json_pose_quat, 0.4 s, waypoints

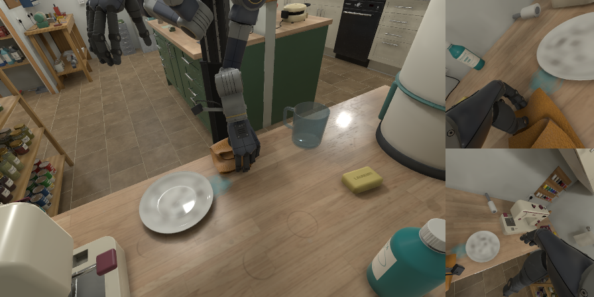R 517 62 366, 0 0 -100, 100 0 0, 96, tips 15 -12 123, 21 106 124, 4 106 125, -13 107 122, -28 104 102. L 474 271 19, -7 -5 -100, -82 -56 9, 19, tips 14 -25 125, 24 -58 127, 7 -60 126, -10 -40 66, -21 -39 59. Camera 917 421 487, -70 -31 -65, -33 94 -10
{"right": {"position": [0.517, 0.062, 0.366], "rotation": [0.000, 0.707, 0.707, -0.001], "gripper": 0.096, "thumb": [0.015, -0.012, 0.123], "index": [0.021, 0.106, 0.124], "middle": [0.004, 0.106, 0.125], "ring": [-0.013, 0.107, 0.122], "little": [-0.028, 0.104, 0.102]}, "left": {"position": [0.474, 0.271, 0.019], "rotation": [0.037, 0.884, -0.465, -0.021], "gripper": 0.019, "thumb": [0.014, -0.025, 0.125], "index": [0.024, -0.058, 0.127], "middle": [0.007, -0.060, 0.126], "ring": [-0.010, -0.040, 0.066], "little": [-0.021, -0.039, 0.059]}}

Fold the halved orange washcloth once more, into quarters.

{"left": {"position": [0.473, 0.270, 0.017], "rotation": [0.038, 0.884, -0.466, -0.022], "gripper": 0.002, "thumb": [0.015, -0.029, 0.125], "index": [0.023, -0.054, 0.125], "middle": [0.006, -0.050, 0.125], "little": [-0.021, -0.039, 0.060]}}
